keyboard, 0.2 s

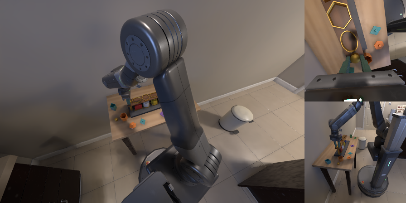R -162 558 437, 0 100 0, 13 0 -99, 31. Base. Head 54 52. Camera 1519, 0 79 61, 100 0 0

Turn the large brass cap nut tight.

> a1 z10
